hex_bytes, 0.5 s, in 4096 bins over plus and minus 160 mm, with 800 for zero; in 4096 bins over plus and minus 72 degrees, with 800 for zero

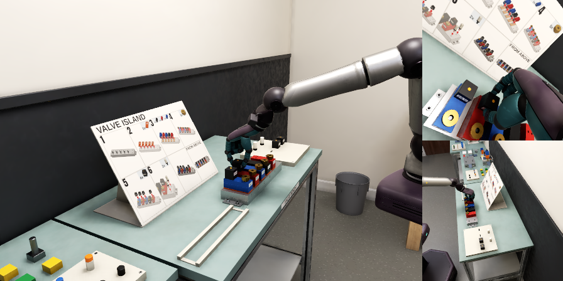R 76 372 967, 0 100 1, -86 -1 52, 13, tips 14 29 124, 15 68 125, 6 45 63, -10 43 56, -22 42 51. Base. Camera 472, -1 29 96, 100 3 0

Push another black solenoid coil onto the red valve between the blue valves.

7FB7FA843800800800FFF800800800800800800800800800800800800800800800800800800
